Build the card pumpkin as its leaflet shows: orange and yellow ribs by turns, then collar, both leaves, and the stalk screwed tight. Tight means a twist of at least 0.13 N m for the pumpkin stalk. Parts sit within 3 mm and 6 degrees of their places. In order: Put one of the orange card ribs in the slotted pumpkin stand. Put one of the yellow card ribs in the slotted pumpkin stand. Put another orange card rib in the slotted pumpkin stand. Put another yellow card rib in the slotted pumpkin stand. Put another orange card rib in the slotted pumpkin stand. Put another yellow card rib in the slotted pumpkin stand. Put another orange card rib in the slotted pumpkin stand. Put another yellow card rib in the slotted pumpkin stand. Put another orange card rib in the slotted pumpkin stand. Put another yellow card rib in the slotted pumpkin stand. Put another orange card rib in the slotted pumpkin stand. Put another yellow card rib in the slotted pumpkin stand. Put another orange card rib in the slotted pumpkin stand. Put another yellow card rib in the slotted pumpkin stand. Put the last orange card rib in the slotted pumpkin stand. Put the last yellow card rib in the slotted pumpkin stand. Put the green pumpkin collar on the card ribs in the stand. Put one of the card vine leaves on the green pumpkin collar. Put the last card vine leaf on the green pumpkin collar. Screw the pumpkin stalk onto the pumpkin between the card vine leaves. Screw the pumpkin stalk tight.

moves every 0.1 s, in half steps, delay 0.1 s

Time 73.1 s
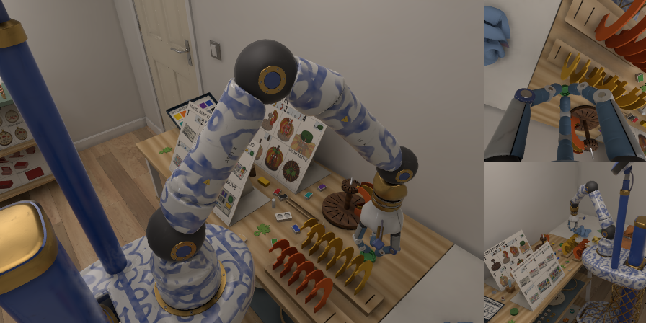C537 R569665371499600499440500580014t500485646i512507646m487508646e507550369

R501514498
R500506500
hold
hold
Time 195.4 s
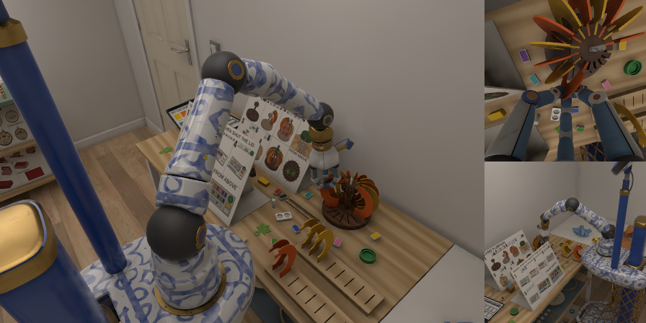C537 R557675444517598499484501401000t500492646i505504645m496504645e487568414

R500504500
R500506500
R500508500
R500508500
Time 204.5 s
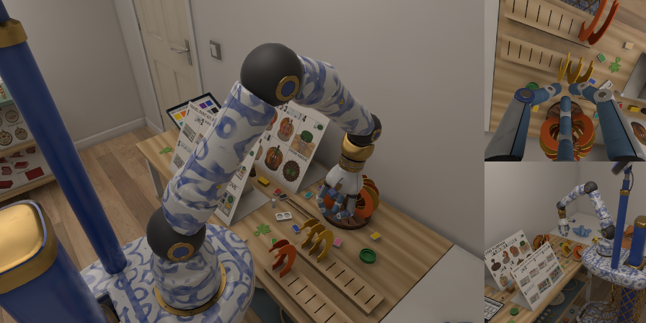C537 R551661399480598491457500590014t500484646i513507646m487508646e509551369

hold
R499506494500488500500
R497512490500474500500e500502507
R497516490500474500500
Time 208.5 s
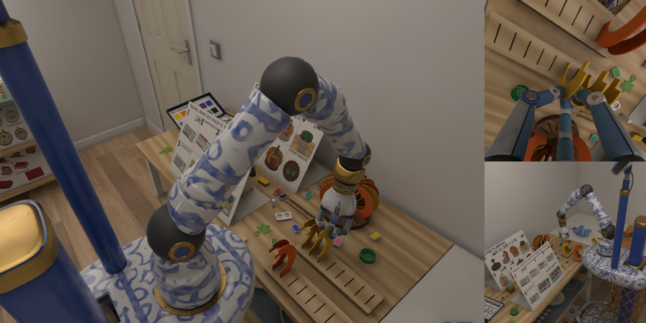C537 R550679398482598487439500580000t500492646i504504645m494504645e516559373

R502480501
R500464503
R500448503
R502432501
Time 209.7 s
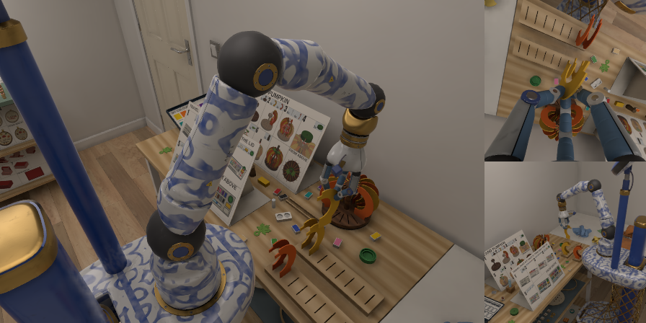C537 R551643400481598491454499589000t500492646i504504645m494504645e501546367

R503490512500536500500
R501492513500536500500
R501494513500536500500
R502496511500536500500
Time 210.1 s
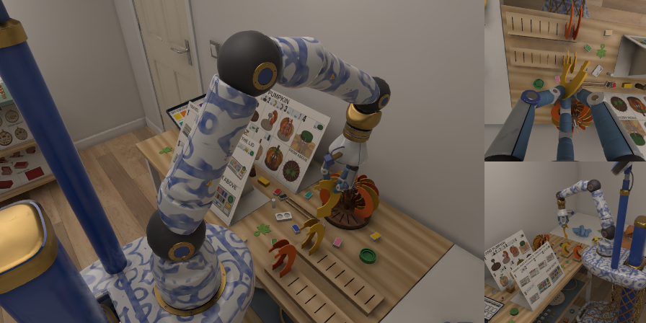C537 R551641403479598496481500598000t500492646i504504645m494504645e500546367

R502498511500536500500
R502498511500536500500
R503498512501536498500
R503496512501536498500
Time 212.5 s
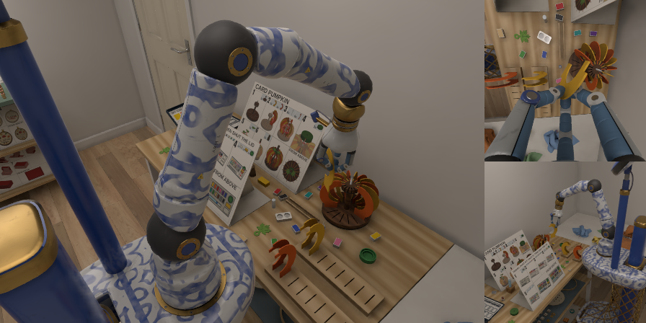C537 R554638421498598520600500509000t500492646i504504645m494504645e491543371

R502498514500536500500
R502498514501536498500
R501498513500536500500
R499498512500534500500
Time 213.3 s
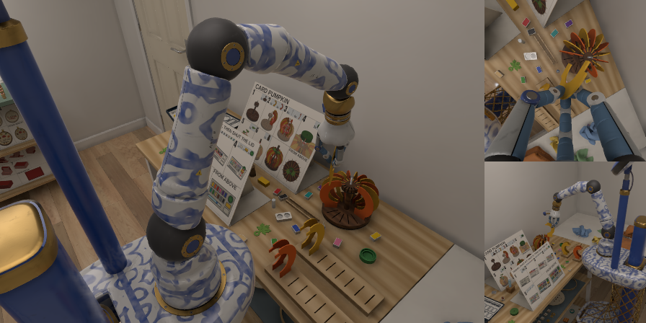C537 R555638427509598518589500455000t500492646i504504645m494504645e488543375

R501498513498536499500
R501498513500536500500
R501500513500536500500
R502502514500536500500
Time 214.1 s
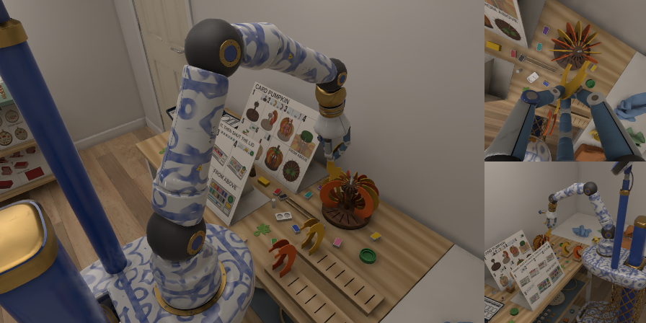C537 R556638433516598509551500414000t500492646i504504645m494504645e486545383

R501520516498532499500
R502538511498528499500
R503540507501520498500
R500520503501510498500
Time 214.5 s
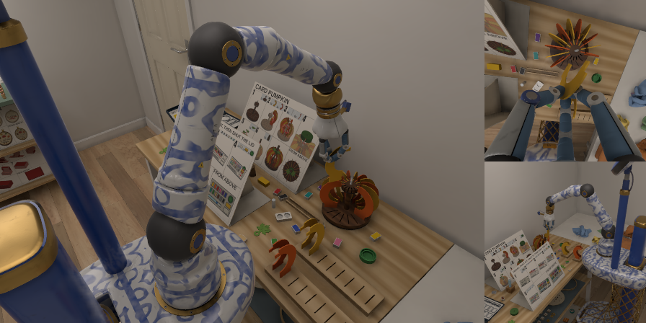C537 R556643436518598504529499404000t500492646i504504645m495504645e487548389

hold
hold
hold
R500544500
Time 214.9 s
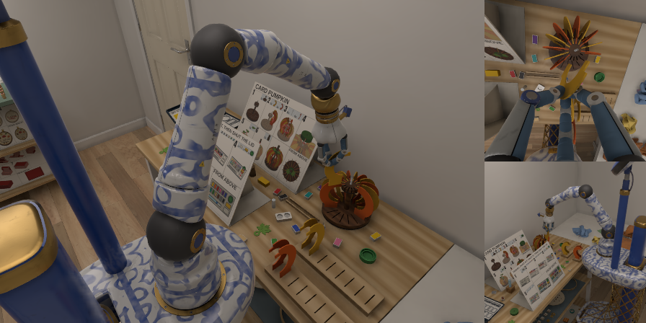C537 R556646436519598504524499403000t500492646i504504645m495504645e487548390

R500586500
R502594501501500498500
R503580500501500496500
R500564500502500494500
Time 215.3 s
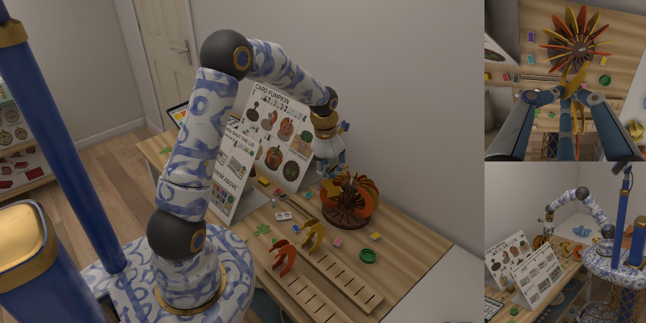C537 R556660436519598504524499403000t500492646i504504645m495504645e491553395

R499552502502500494500
R500536500
R501522498502500497500
R501512498
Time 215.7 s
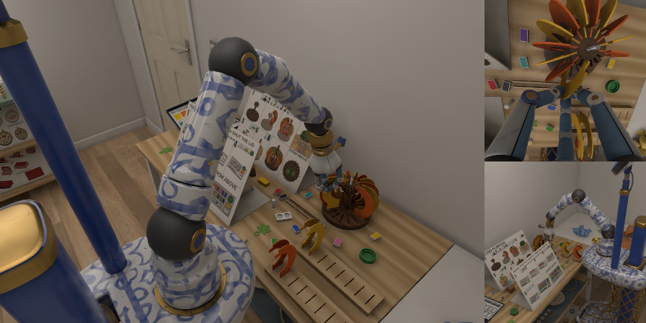C537 R557672436523597504524499403000t500492646i504504645m495504645e493557400

hold
hold
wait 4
R500504500499498502500
R502508501499496504500
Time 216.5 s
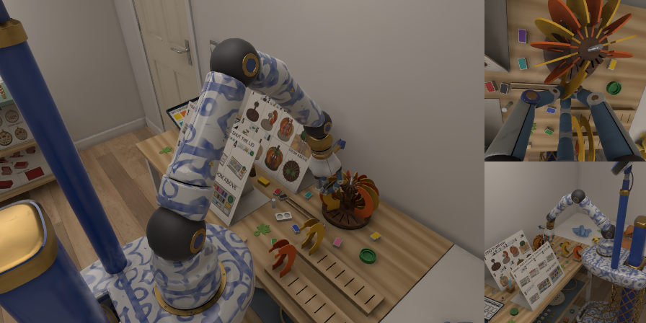C537 R557674436524597505524500403000t500492646i504504645m495504645e493558400

R502506501499496504500
hold
hold
hold
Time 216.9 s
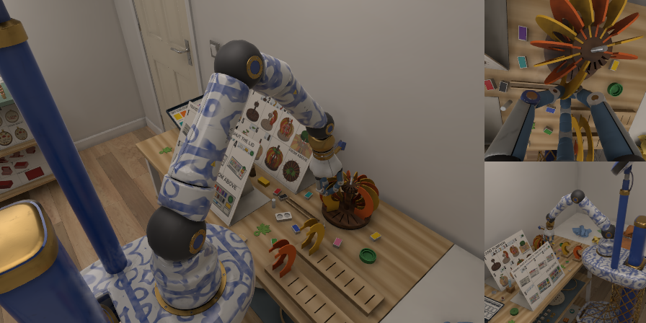C537 R557675436521598505526499404000t500492646i504504645m495504645e495559400

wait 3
R501500498
R502502497
R502502497501500498500
hold
hold
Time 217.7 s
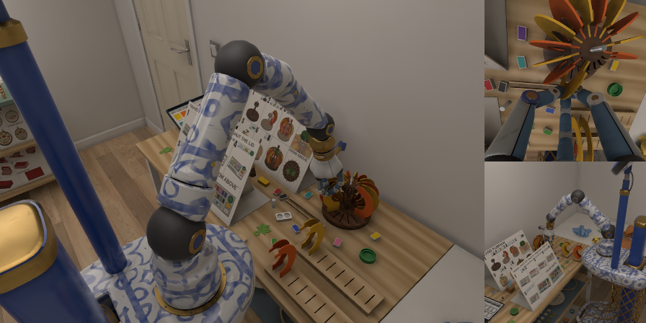C537 R557675436522597505526500404000t500492646i504504645m495504645e495559400

hold
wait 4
R499500502499502502500
R497502500
R499504502500500500500
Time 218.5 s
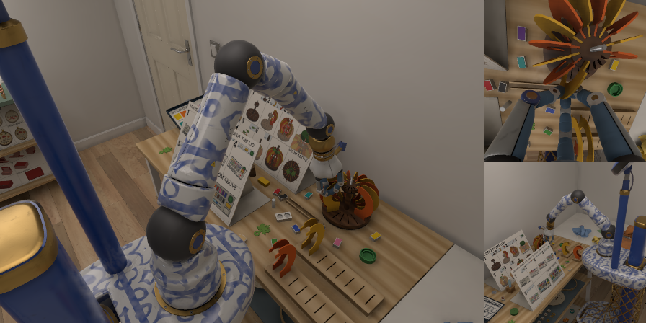C537 R557675436521598505525499403000t500492646i504504645m495504645e495559400

R500504500
R500506500
R498506499
R498506499
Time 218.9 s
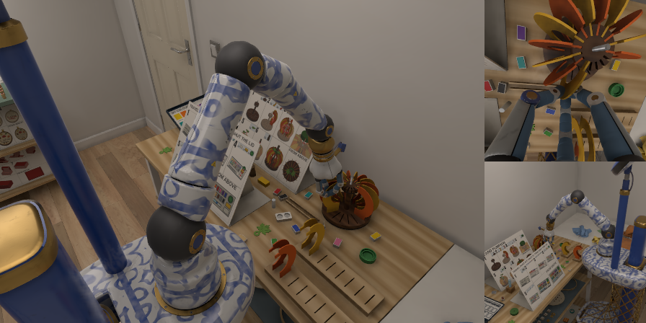C537 R557676436521598505526499403000t500492646i504504645m495504645e496559401

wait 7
Rt500515491i482489486m518489487
R501500498t500499500i499500500m501500500
Ri501500500m499500500
Rt500499500i501501500m499501500
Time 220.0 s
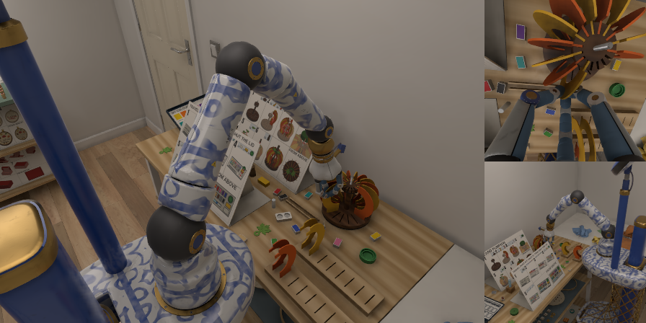C537 R557677436521598505526499403000t500491646i505504646m494504645e496559401

R500498500t500499499i501501499m499500499
Rt500498499i501501499m498501499
Rt500497499i502501499m498501499
Rm498501500
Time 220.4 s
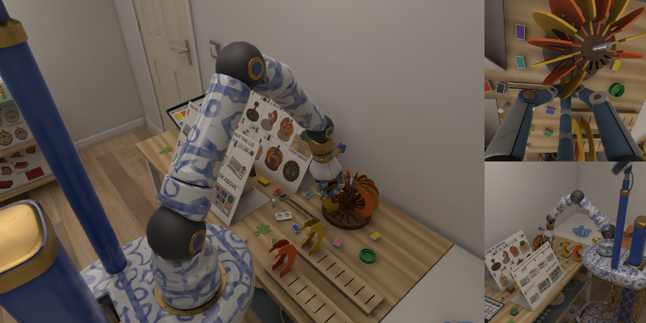C537 R557677436521598505526499403005t500488646i507506646m492506645e496559401

Rt500499500i504502500
Rt500499501i505501501m497501501
Rm497501501
R501500498t500499501m497501501
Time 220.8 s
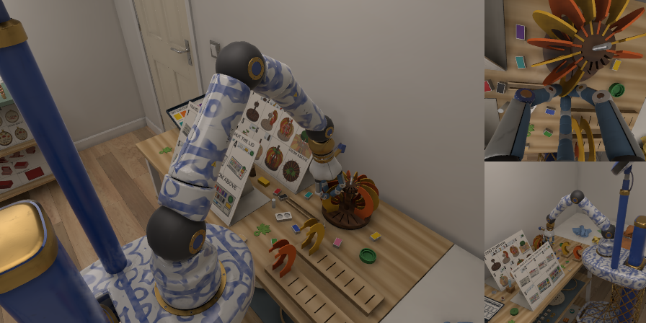C537 R557677436521598505526499403010t500486646i510507646m490507645e496559401

hold
hold
hold
R501500498i501500500
hold
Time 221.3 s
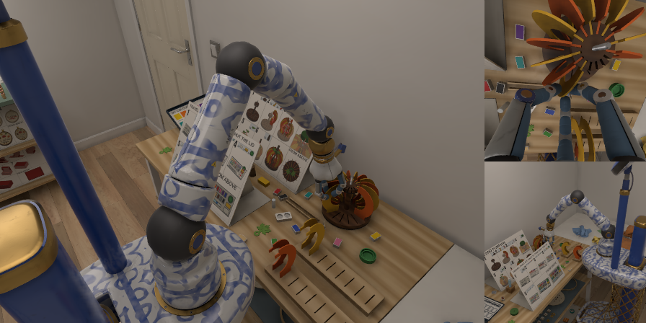C537 R557677436521598505526499403013t500485647i512507646m487508646e496559401

R500500500
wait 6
R500496500
R499490502
R499476502
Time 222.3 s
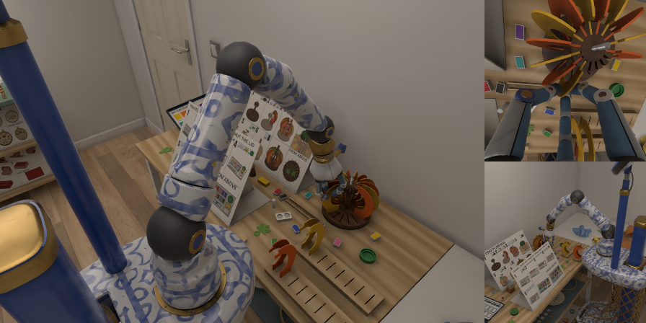C537 R557677436521598505526499403014t500485647i513507646m487508646e496559401

R499460502
R499440502500498500500
R497430498500496500500
R493446490500484500500
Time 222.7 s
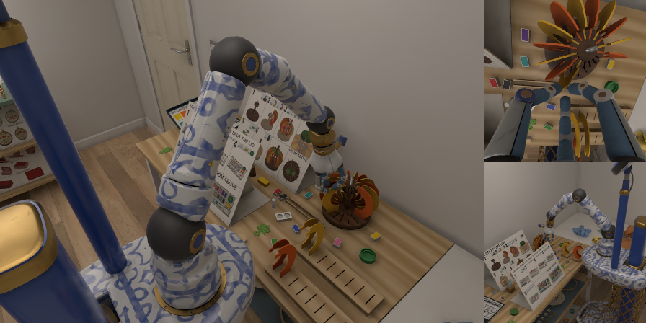C537 R557668436521598505526500404014t500485647i513507646m487508646e493555398

R490472483500470500500
R491486481500464500500
R488494482500464500500
R487498481500464500500
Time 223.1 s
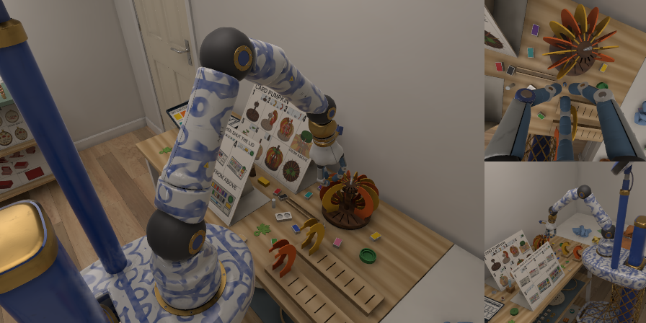C537 R555660433521597510544500410014t500485647i513507646m487508646e491550390

R488500482500464500500
R490500483500464500500
R490500483502466501500
R488500482502466501500
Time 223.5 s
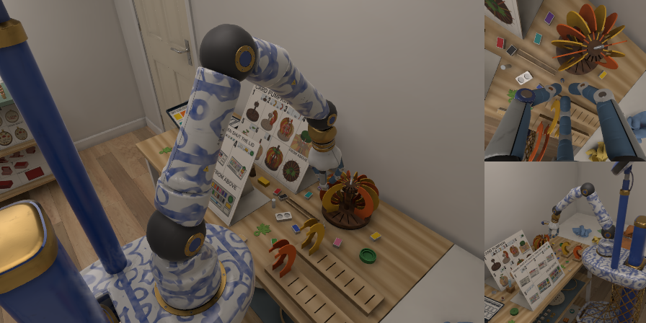C537 R552660429518597515567499426014t500485647i513507646m487508646e492547383

R490500480500464500500
R488500482499464502500
R487500483499464502500
R487500481500464500500
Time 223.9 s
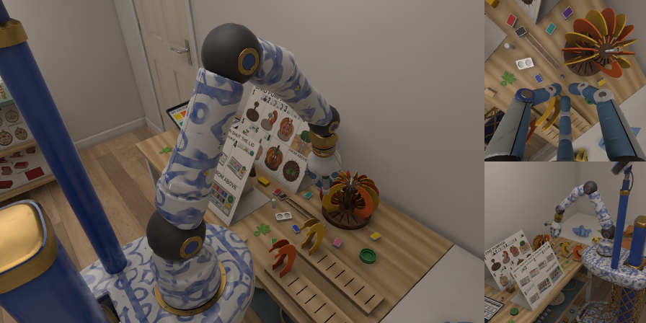C537 R550660425513597519585500447014t500485647i513507646m487508646e494545377

R488500479502464501500
R490500480502466501500
R490502483500466500500
R490500483500464500500
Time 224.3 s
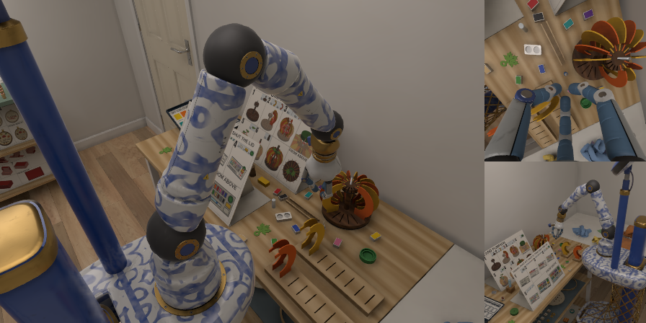C537 R547660421507597523596500472014t500485647i513507646m487508646e495544372

R488500482502464501500
R488500482502464501500
R488500482500464500500
R488502482500464500500
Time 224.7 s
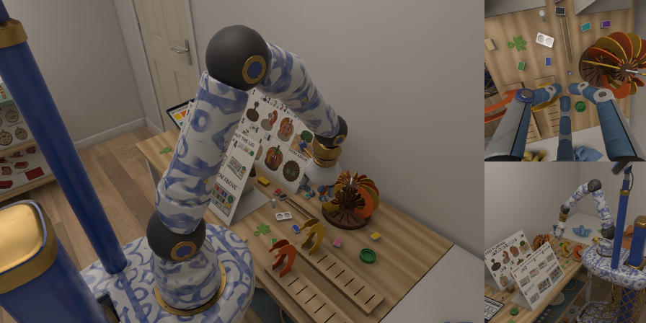C537 R544660417501597524600500500014t500485647i513507646m487508646e496544368

R488502482499464502500
R490500483499466502500
R490498483502466501500
R490498483502464501500
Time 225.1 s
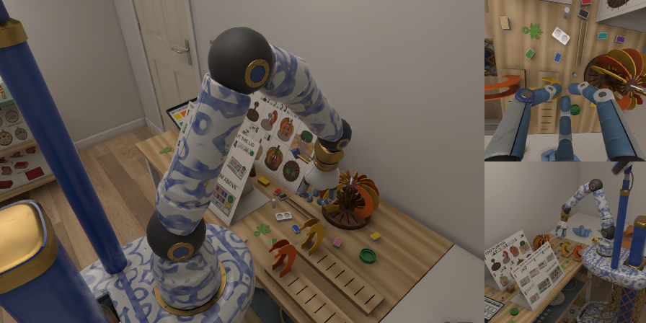C537 R542660413494597523596500527014t500485647i513507646m487508646e498544365

R490500483500464500500
R489500485500464500500
R488500482499464502500
R488500482499466502500
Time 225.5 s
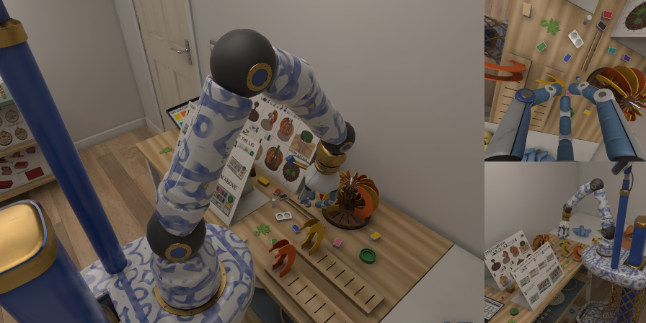C537 R539660409488597521585499552014t500485647i513507646m487508646e498544363

R490498483502466501500
R490498483502464501500
R488498482500464500500e507502487
R487500483500464500500
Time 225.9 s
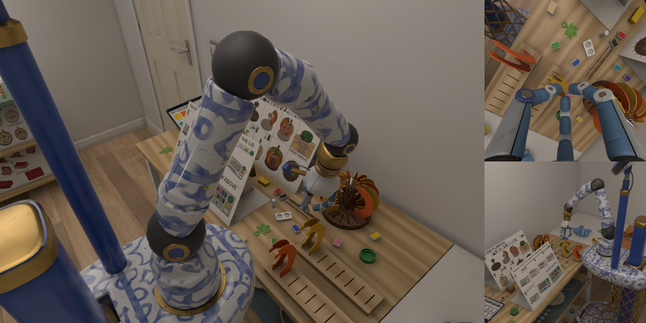C537 R537660405482597518568499573014t500485647i513507646m487508646e499544361

R487500483499464502500
R489500485499466502500
R489500485500466500500
R489500485500464500500
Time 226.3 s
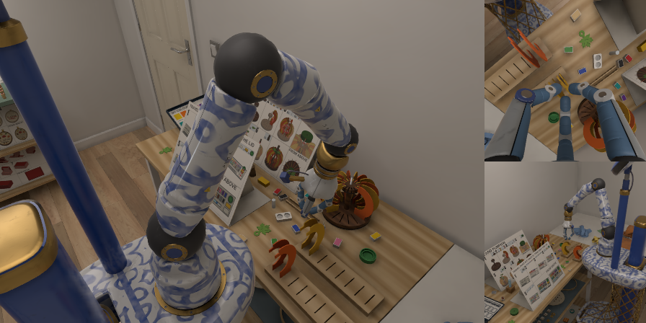C537 R534660401477597512545500589014t500485647i513507646m487508646e500544359

R488502482499464502500
R488502482499464502500
R487500483500464500500
R487498483500464500500
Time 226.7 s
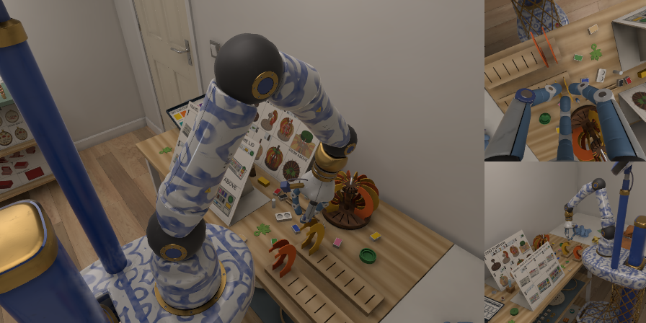C537 R532660397475597505519500598014t500485647i513507646m487508646e500544358

R489498485499466502500
R489500485499466502500
R487500483499464502500
R486498482500464500500
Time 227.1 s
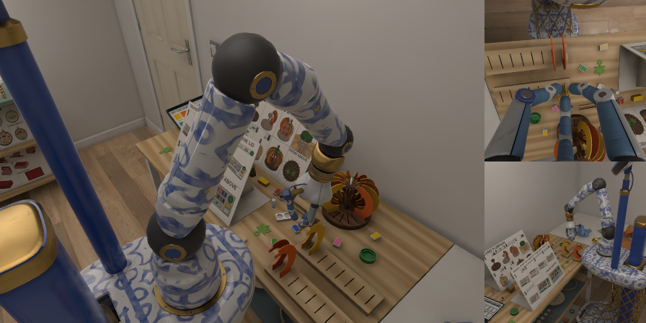C537 R529660394474596498492500600014t500485647i513507646m487508646e499544358

R486498482500464500500
R486502485499464502500
R486506485499464502500
R488510486500468500500
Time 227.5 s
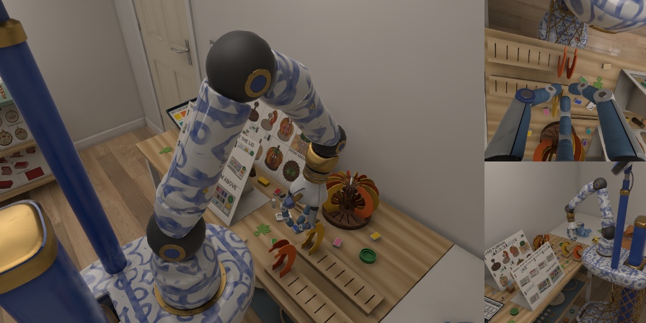C537 R526660390475596491465500594014t500485647i513507646m487508646e498543357

R489514485500470500500
R491520489500474500500
R493524493500480500500
R495524496500488500500
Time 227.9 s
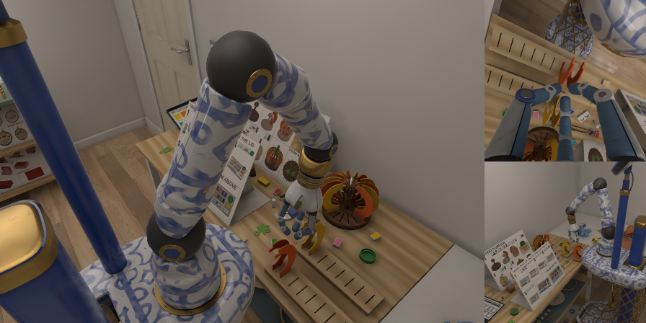C537 R524664387477596485444499583014t500485647i513507646m487508646e498543357

R498522499
R500512500
R500504500
hold
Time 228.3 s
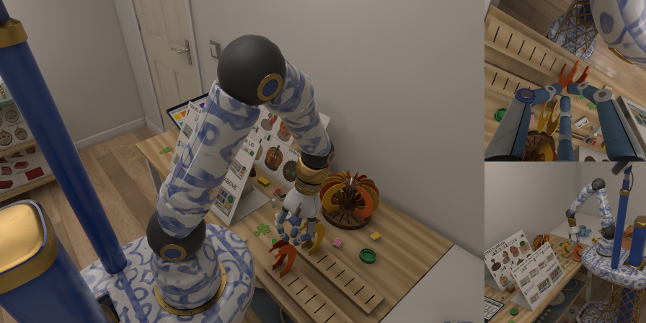C537 R523668386478596484440499580014t500485647i513507646m487508646e501545358

hold
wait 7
R499514502499498502500t500498500i502502500m497501500
R496530502
R498534503t500498500
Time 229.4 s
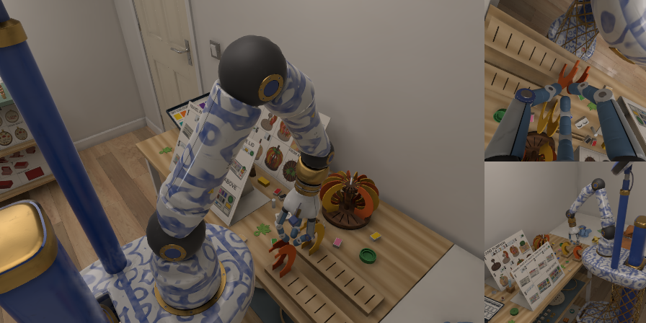C537 R523670386478596484439500579015t500485647i513507646m487508646e503546359

R499532502m499501501
R498528499
R501524498
R501516498
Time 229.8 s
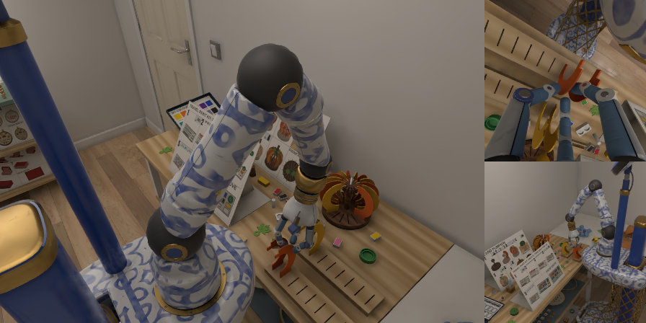C537 R523677387477596483439499579019t500483647i515509646m484509647e508549361

R500508500
R498502499
hold
hold
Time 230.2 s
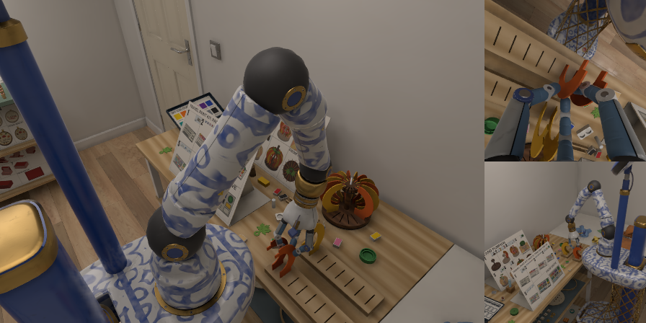C537 R523679386478596483439499579019t500483647i515509646m484509647e510551361

hold
Rt500505500i496498500m505497500
hold
Rt500505500i496498500m505497499
Rt500505500i496497500m505497499
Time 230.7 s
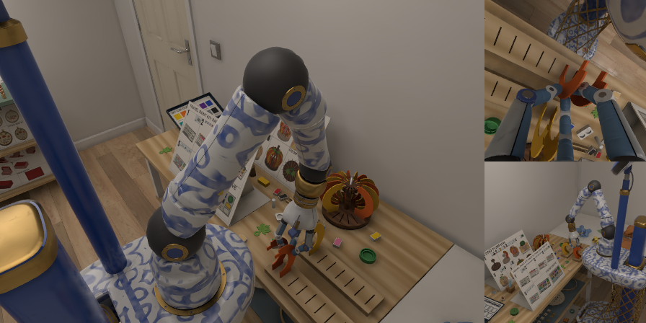C537 R523679386478596483439499579012t500487647i512508646m488507647e510551361

Rt500505500i496497500m505497500
Rt500505500i496497500
Rt500500499i496497500m499500500
Ri495497500m499500499
